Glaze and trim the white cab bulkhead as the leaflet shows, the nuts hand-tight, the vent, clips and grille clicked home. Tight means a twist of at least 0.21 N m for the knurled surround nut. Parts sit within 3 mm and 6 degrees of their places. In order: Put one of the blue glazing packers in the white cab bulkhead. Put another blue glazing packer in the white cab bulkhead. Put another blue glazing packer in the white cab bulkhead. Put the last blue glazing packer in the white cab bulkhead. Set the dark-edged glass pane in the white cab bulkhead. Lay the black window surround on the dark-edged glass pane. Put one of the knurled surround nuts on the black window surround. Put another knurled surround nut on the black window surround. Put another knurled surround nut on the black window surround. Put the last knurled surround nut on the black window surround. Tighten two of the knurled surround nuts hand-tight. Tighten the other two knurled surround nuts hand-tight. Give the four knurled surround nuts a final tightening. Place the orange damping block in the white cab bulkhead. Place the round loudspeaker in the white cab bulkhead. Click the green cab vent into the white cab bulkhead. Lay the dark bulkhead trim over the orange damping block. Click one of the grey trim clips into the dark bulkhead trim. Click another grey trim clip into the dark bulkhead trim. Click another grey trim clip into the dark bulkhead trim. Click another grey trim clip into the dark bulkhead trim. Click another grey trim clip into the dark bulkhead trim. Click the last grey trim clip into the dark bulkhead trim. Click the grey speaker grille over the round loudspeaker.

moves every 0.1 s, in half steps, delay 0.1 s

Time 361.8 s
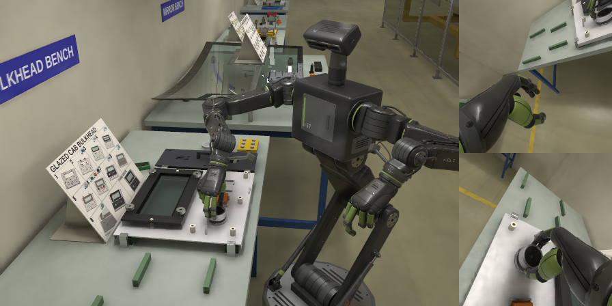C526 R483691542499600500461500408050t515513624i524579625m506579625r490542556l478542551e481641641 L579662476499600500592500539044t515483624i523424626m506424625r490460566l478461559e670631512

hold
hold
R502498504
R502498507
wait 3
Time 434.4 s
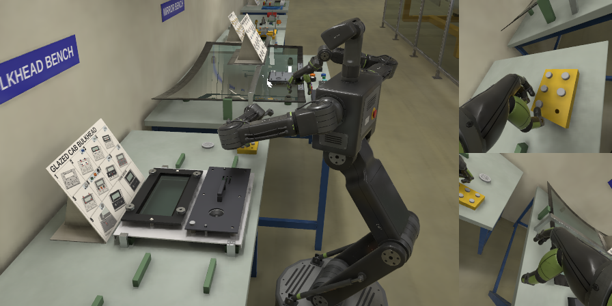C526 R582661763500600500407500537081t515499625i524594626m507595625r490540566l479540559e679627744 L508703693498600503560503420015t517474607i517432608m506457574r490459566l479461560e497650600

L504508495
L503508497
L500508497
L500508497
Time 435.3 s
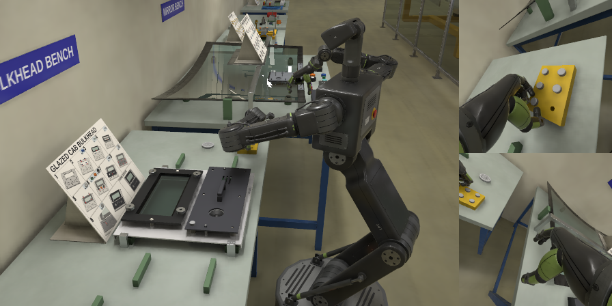C526 R583661763500600500407500537081t515499625i524594626m507595625r490540566l479540559e679627744 L509706693498600503560503420015t516474606i517432608m506457574r490459566l479461560e498653599

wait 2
Lt500500501
hold
Lt501495500i501505500
L501500498t500495500
Lt500496500i500505500
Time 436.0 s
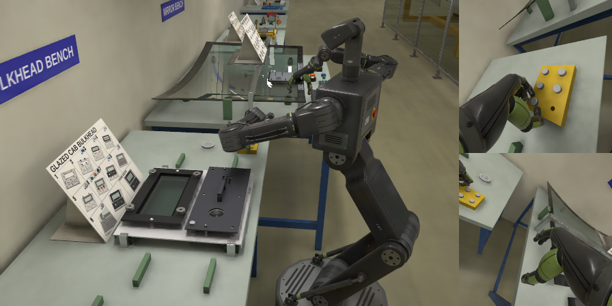C526 R582661763500600500407500537081t515499625i524594626m507595625r490540566l479540559e679627744 L509706693498600503560503420013t517473606i517433608m506457574r490459566l479461560e497653599

Li500505500
Lt500499500i500505500
Lt500498500i501505500
Lt500501499i500501499
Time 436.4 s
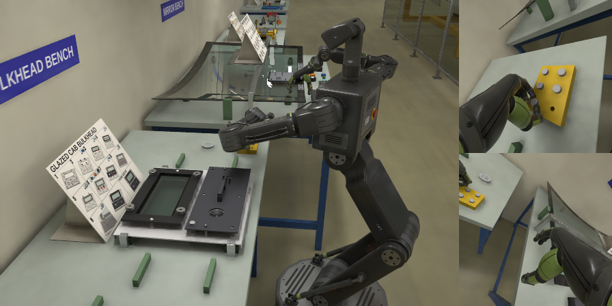C526 R583661763500600500407500537081t515499625i524594626m507595625r490540566l479540559e679627744 L509706693498600503560503420006t517469606i518439608m506457574r490459566l479461560e498653599

Lt500498498i500503498m500500498r500500498l500500498
Lt501496498i501505497m500500497r500500497l501500497
L501496498t501495498m500500497
L501492498t500495498i501507497m500500497r500500497l501499497
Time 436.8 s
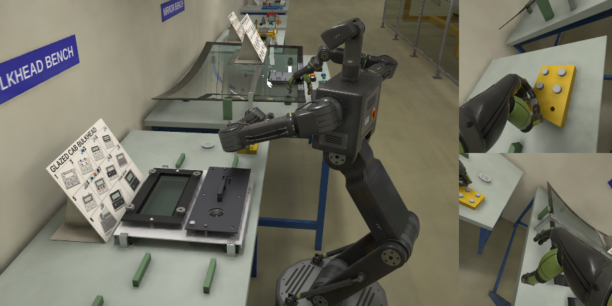C526 R582662763500600500407500537081t515499625i524594626m507595625r490540566l479540559e679627744 L509707693498600503560503420005t517468606i518439608m506457573r490459564l479461558e498653599

L501486498t500495498m500500497r500500497
L503484497t500497499i501505498m500500497l500500498
Lt500499499i501504498m500500497r499500497l500500498
Lm500500497
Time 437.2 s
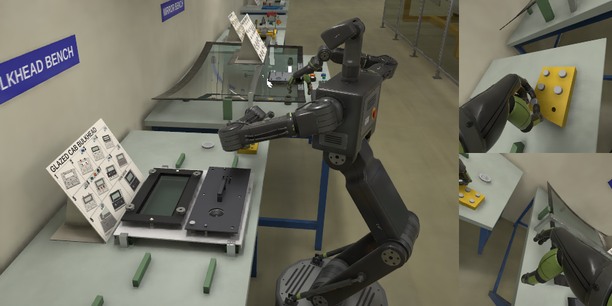C526 R582661763500600500407500537081t515499625i524594626m507595625r490540566l479540559e679627744 L509705693498600503560503420005t518468606i518439608m506457569r491459561l479460555e497652600

Lm500499498r500499499l500499499
hold
L500496497r500499500
L500490497
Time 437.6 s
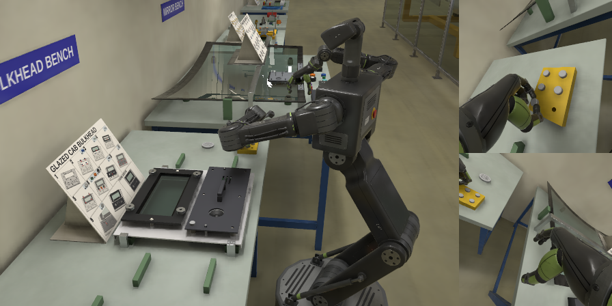C526 R582661763500600500407500537081t515499625i524594626m507595625r490540566l479540559e679627744 L509704693498600503560503420005t518468606i518439608m506456566r490459559l479459553e497652600

L500484497
L500480497t500498499r500499499
L500472497
L498456496i501505498l500500499
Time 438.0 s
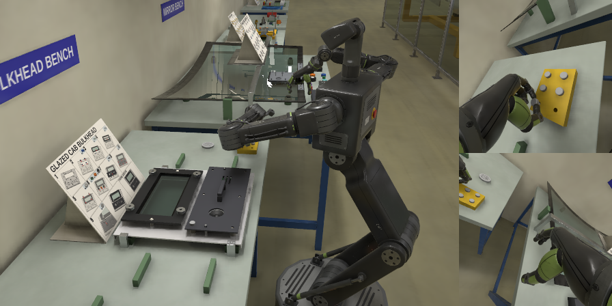C526 R583661763500600500407500537081t515499625i524594626m507595625r490540566l479540559e679627744 L509702693498600503560503420006t518468606i518439608m506456566r490458559l479459553e497651599

L497440482m500500499
L495432454r500500499
L496440425500502500500t500497498e488462434
L494464405500504500500i500506497m500500499r499499499l500499499e491470406
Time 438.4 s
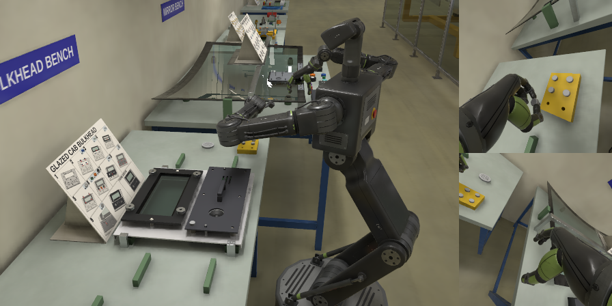C526 R582662764500600500407500537081t515499625i524594626m507595625r490540566l479540559e679627744 L508690689498600503560504420005t518468606i519439608m506456565r490458558l478459553e495645595

L495486395500506497500t500496498m500499498r499499499
L495496393498506499500i501507497r500499499l500499499
L493498394500506500500t500495498r500500499
L492498393500506500500i501507496
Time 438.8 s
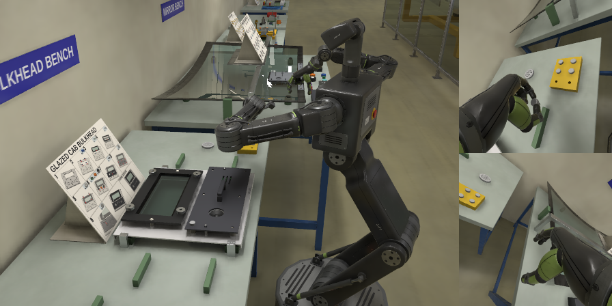C526 R582661763500600500407500537081t515499625i524594626m507595625r490540566l479540559e679627744 L507685667498600503557504418006t518468606i518439608m506455563r490457557l478458552e495641572

L492498390498504499500t500496498r500500499
L493496394498504499500
L495496393498506499500
L493500394500506500500t500497498i501505497
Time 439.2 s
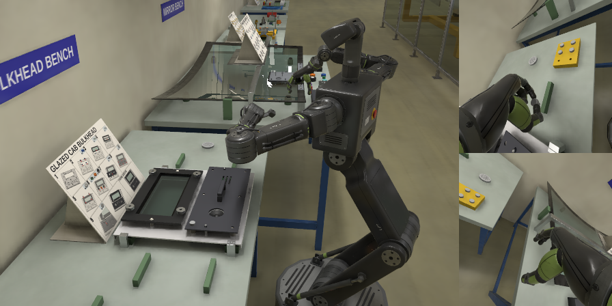C526 R582661763500600500407500537081t515499625i524594626m507595625r490540566l479540559e679627744 L505685644498600503554504416006t518468606i518440608m506455563r490457556l478458551e506637546

L493502394500504500500t500498498
L493500394498504499500t500499499i501504498m500501501r500500501
L492498396498504499500m500501502r500501502l501501501
L492502393500504500500m500501503l501501502e618466433
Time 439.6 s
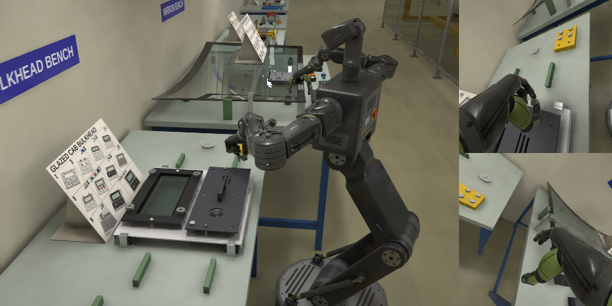C526 R583661763500600500407500537081t515499625i524594626m507595625r490540566l479540559e679627744 L504685621498600503551503414006t518468606i518439608m506455563r490457556l478458551e527631523

L492504393500506500500r500501502e618470446
L492500393e611474463
L491498394498504499500e597478476
L489498396498506499500e587488482
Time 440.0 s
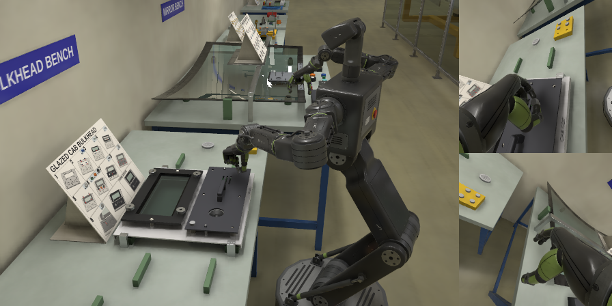C526 R583661763500600500407500537081t515499625i524594626m507595625r490540566l479540559e679628744 L502686597498600503548504413005t518468606i518439608m506456566r490458559l479459553e552623511

L488498395500506500500t500498499i501505498e574498490
L489500396500506500500m500500499r500500499
L492500398498506499500r500499499l500500499
L493502394498506499500
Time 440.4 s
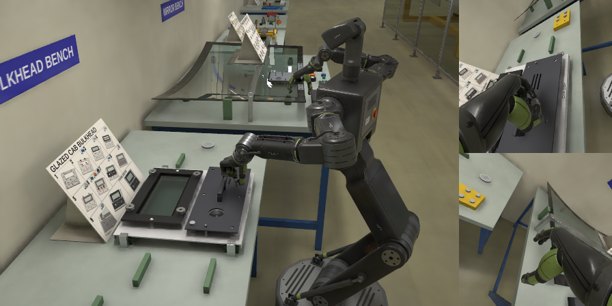C526 R583661763500600500407500537081t515499625i524594626m507595625r490540566l479540559e679627744 L500685574498600504545504411005t518468606i519440608m506456566r490458559l479459553e569623509

L493502394500506500500i500505497r500499499
L494502397498506499500t500497498m500499499
L492500396498506499500t500496498i501506497m500499498r500500499l500499499
L493498394r499500499
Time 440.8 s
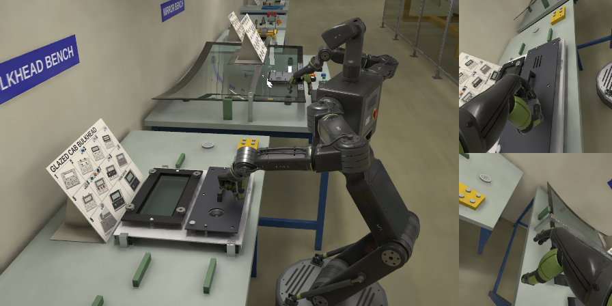C526 R583661763500600500407500537081t515499625i524594626m507595625r490540566l479540559e679627744 L499686551499600504541504409006t518468607i518440608m506456565r490457558l478459552e577626508

L494498397498504499500t500495497i502507496
L493500404498506499500i501507496r500499499
L491506421
L494516452497502500500
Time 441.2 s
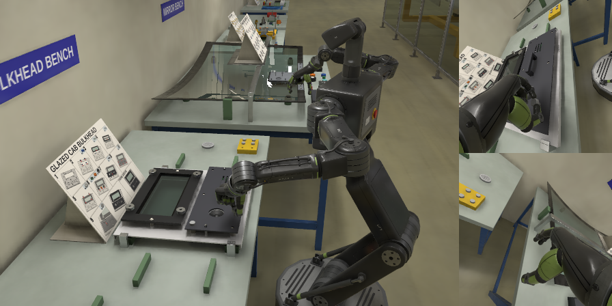C526 R583661763499600500407499537081t515499625i524594626m507595625r490540566l479540559e679627744 L498686528499600504538504408006t518468606i519440608m506455563r490457557l478458551e577628508

L497518482
Lt499496498i501506497m500500499
L499500502t499498499i501504498
L499498502t499499499m500500501r500501501l501501501
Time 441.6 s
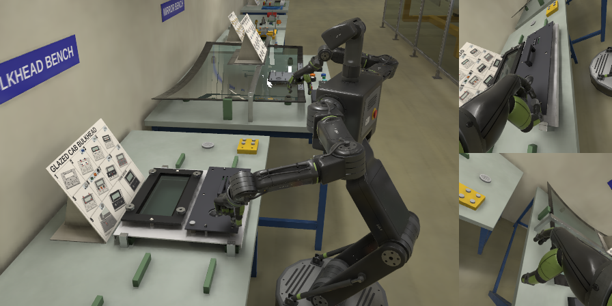C526 R583661763500600500407500537081t515499625i524594626m507595625r490540566l479540559e679627744 L497689521499600503537504407006t518468606i518440608m506455563r490457556l478458551e575630508

Lm500501503r500501502
Lr500501502l501501502
Lm500501502
hold
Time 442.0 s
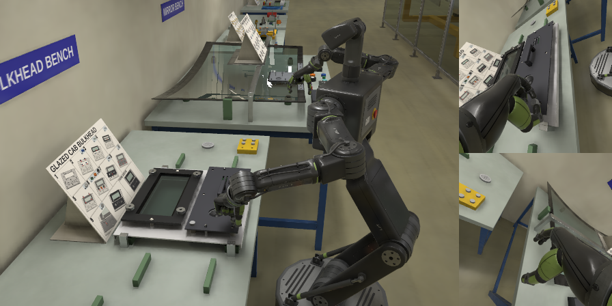C526 R583661763500600500407500537081t515499625i524594626m507595625r490540566l479540559e679627744 L497689521499600503537503407005t517468606i518440608m506456565r490458558l479459553e575630508

hold
hold
hold
L499500504
L498500506
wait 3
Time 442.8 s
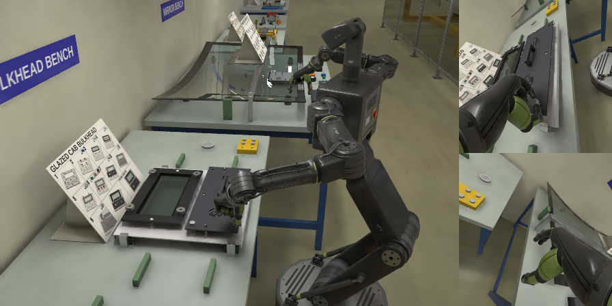C526 R583661763500600500407500537081t515499625i524594626m507595625r490540566l479540559e679627744 L497689522499600503537503407005t517468606i518440608m506456566r490458559l479459553e575630508

L496498505
L495500506
L495502506
L496506505
L497508503
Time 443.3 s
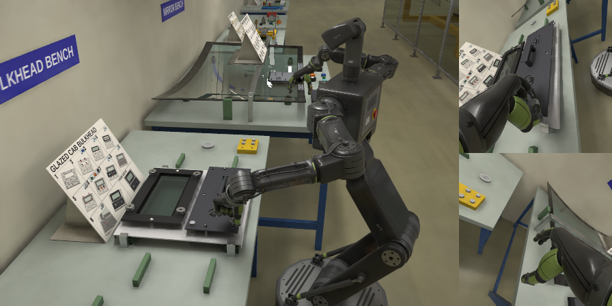C526 R583661763500600500407500537081t515499625i524594626m507595625r490540566l479540559e679627744 L496689523499600503537503407005t517468606i518440608m506456566r490458559l479459553e574630508

L497510503
L497508503
L497508503
L499508502
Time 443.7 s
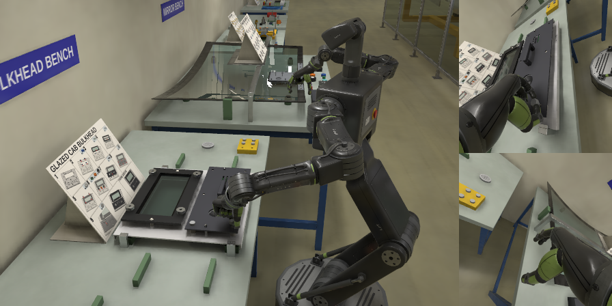C526 R583661763500600500407500537081t515499625i524594626m507595625r490540566l479540559e679627744 L496691523499600503537503407005t517468606i518440608m506456566r490458559l479459553e574630508

L500510503t500498499m500500501r500501501
L499512502i500505498m500499500r499500500
L499514502t500498500m500499499r500500499l500499499
L497500500t500497499i501505498m500499498r500499498
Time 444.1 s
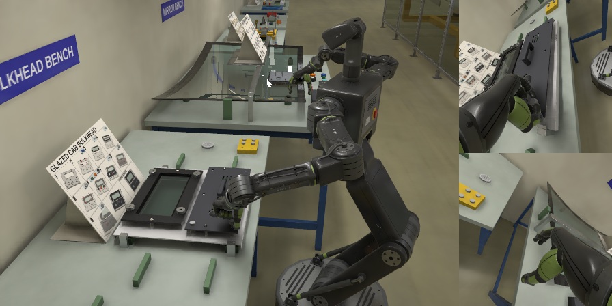C526 R583661763499600500407499537081t515499625i524594626m507595625r490540566l479540559e679627744 L496693523499600503537503407004t518467605i518440607m506456566r490458559l479459553e573631508

L498498499m500500498r500499498l500499498
Lt501495498i501504499m500500498r500499498
hold
Li500505498
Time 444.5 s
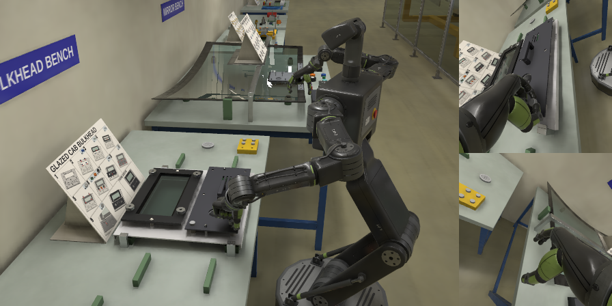C526 R583661763500600500407500537081t515499625i524594626m507595625r490540566l479540559e679627744 L496693523499600503537503407003t518467606i519442607m506455564r490457557l478458552e573631508

Lt500496498
Lt500498499i501504499
L499502502i501503499m500500501r500500501l500500501
L499508502m500500502r500501502l500501501
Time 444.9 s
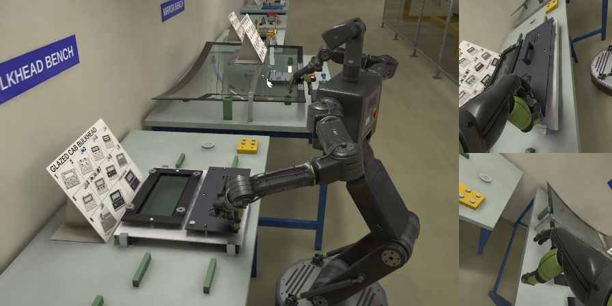C526 R583661763500600500407499537081t515499625i524594626m507595625r490540566l479540559e679627744 L496693523499600503537503407003t518466606i518441608m506455563r490457556l478458551e573631508

L499510502t499499499i500504498l500501502
L497510503m500500502r500501502
L497506503
Ll501500501
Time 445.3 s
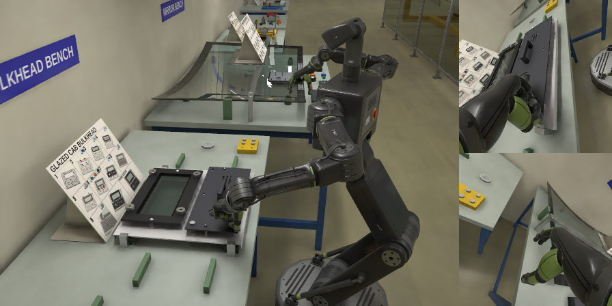C526 R583661763500600500407499537081t515499625i524594626m507595625r490540566l479540559e679627744 L496695523499600503537503407004t518467606i518441608m506455565r490458558l478459553e573631508

Lt500497499i501505497l501500500
Li501506497m500500499r500500499
Li501505498l500500499
Lt500499499i501502499
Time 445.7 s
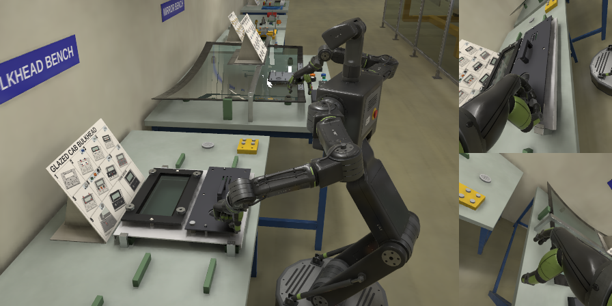C526 R583661763500600500407499537081t515499625i524594626m507595625r490540566l479540559e679627744 L496695523499600503537503407003t518467606i518441608m506455566r490458559l479459553e573631508

Lt500501500i500499500m500500501r500500501l500500501
Lt499503501i499497500r500500501l500500501
Lt499505501i499495500
L499500502t499508501i499491500m500501503r500500502l500500502
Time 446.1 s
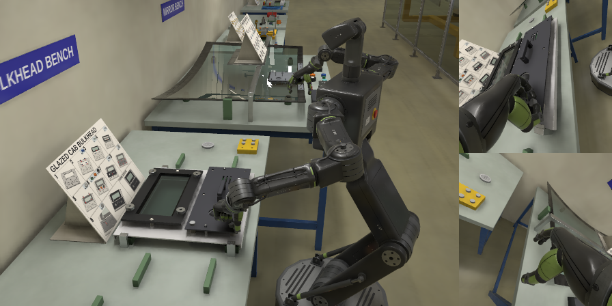C526 R583661763500600500407499537081t515499625i524594626m507595625r490540566l479540559e679627744 L496695523499600503537503407006t519468606i518440608m506455566r490458559l478459554e573631508

Lt499507501i499494500m500501505r500500503l501502503
Lt499506501m500500506r500500503
Lt499504500m500500505l501501503
Lr500500502l500500502
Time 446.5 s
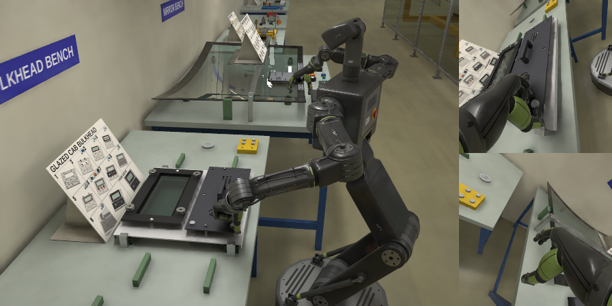C526 R583661763500600500407500537081t515499625i524594626m507595625r490540566l479540559e679627744 L496695523499600503537503407016t517476607i517432608m506456571r490459562l479461556e573631508

Ll500500502
L499492502m500500501r500501503l500500502
L499482502t500498499i501504498l500500501
L496482507t501491498i502509497m500500497r500501499l500499498
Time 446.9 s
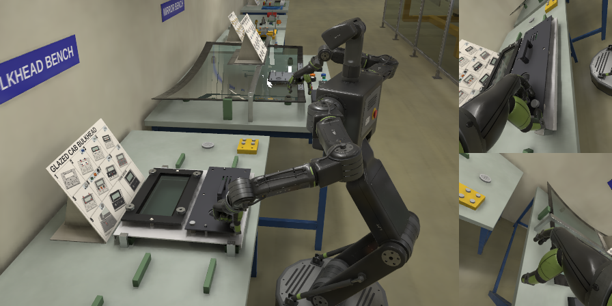C526 R583661763500600500407500537081t515499625i524594626m507595625r490540566l479540559e679627744 L496695523499600503537503407019t517478606i517432608m506457574r490459565l479461559e573631508

L494486513t500498500i500499500m500500501r500500501l500500501
L493492520t500499501i499496501m500500501l500500501
L492496525
L493500518
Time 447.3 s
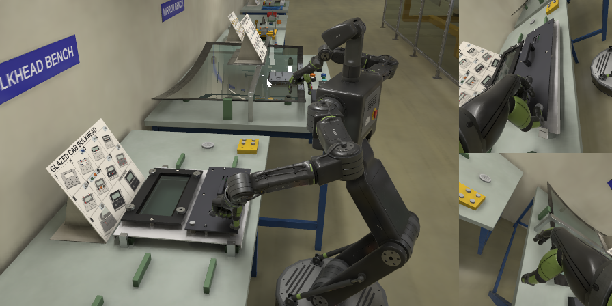C526 R583661763500600500407499537081t515499625i524594626m507595625r490540566l479540559e679627744 L495692525499600503537503407014t517474606i518434607m506457574r490460566l479461560e573630508

L496504507
L499508502
L499508502
L500508500
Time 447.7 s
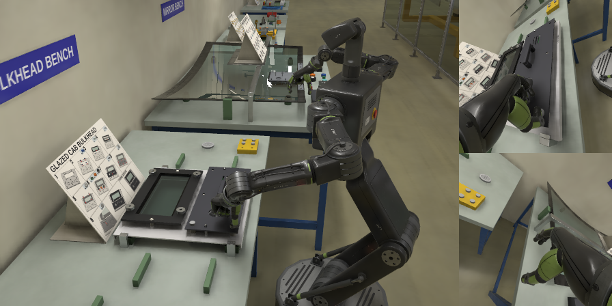C526 R583661763500600500407500537081t515499625i524594626m507595625r490540566l479540559e679627744 L494693527499600503537503407014t517474606i517432607m506457574r490459566l479461560e573630508

L500508500
L499508502
hold
Lt501501502
hold
Lt502501502
L499500502t502501502
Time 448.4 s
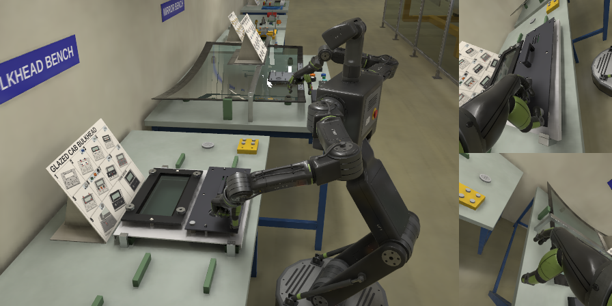C526 R583661763499600500407499537081t515499625i524594626m507595625r490540566l479540559e679627744 L494693527499600503537503407014t517473605i517432607m506457574r490459566l479461560e572630508

L497490503t502501503
L500482521
L506476542t499500500
L509480563500508500500
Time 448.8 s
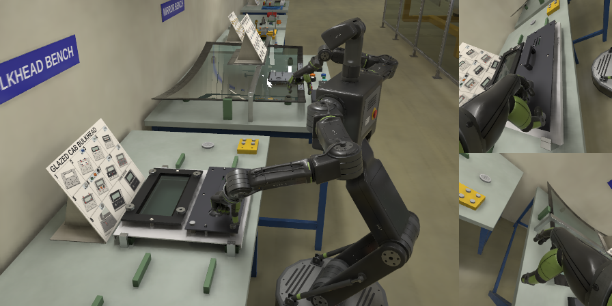C526 R583661763500600500407500537081t515499625i524594626m507595625r490540566l479540559e679627744 L494691530499600503537503407015t518474608i517432607m506457574r490459566l479461560e573630508

L513488580501518498500t499499498
L512494597503522500500
L511496607502522501500
L512498608500520500500
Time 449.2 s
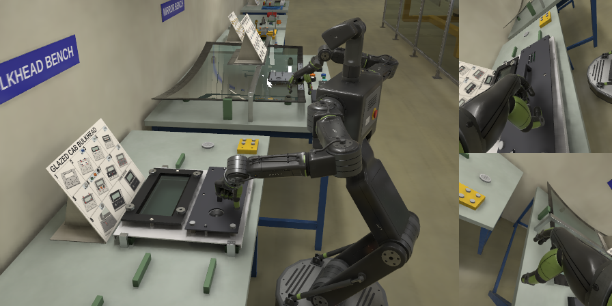C526 R583661763500600500407499537081t515499625i524594626m507595625r490540566l479540559e679627744 L497688549499600504525504403014t517473606i517432607m506457574r490459567l479461560e572628508

L514500610500518500500
L515500611500518500500
L518500611501518498500
L518500608503518500500
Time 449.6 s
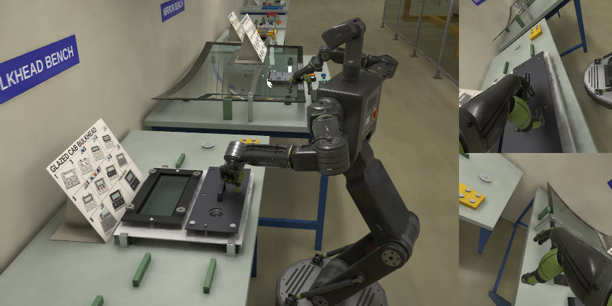C526 R583661763500600500407500537081t515499625i524594626m507595625r490540566l479540559e679627744 L501689573500600503511503401014t517473606i517432607m506457574r490459567l479461560e564627509

L518500608502518501500
L518498611500518500500
L517496609500518500500
L514500610502520501500
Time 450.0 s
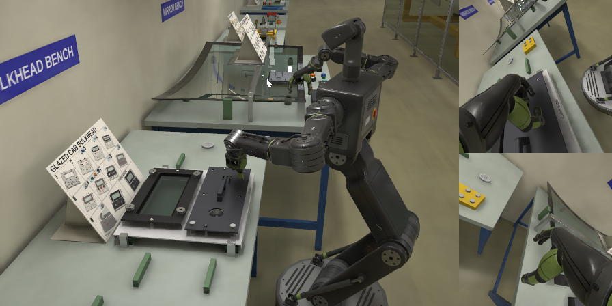C526 R583661763500600500407500537081t515499625i524594626m507595625r490540566l479540559e679627744 L505689597501600503497503400014t517473606i517432607m506457574r490459567l479461560e548627512

L512502608503520500500
L514500607501518498500
L518500608500518500500
L520498609502518501500e407510581
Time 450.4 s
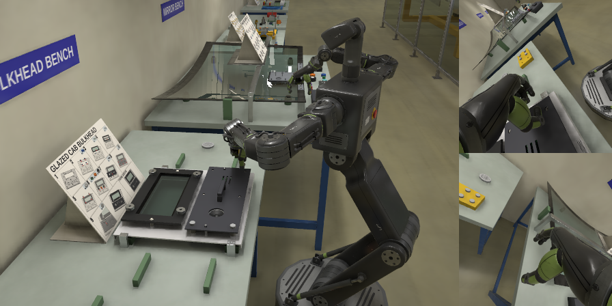C526 R582661763500600500407500537081t515499625i524594626m507595625r490540566l479540559e679627744 L508689621502600503482503402014t517473606i517432607m506457574r490459567l479461560e526631524

L521496610502518501500
L521496608502518501500
L521498605502518501500
L518498602502518501500
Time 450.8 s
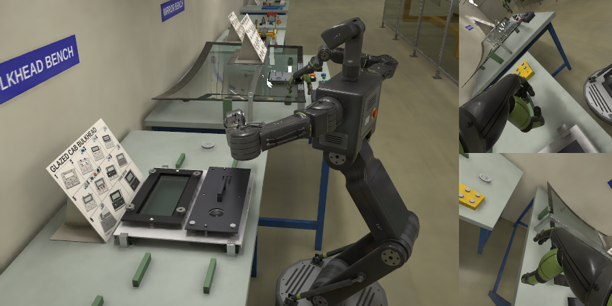C526 R582661763500600500407500537081t515499625i524594626m507595625r490540566l479540559e679627744 L513689645502600503469503405014t517473606i517432607m506457574r490459567l479461560e506633544

L515498602502518501500
L515498602503518500500e463502613
L518496605503518500500
L516494604502518501500
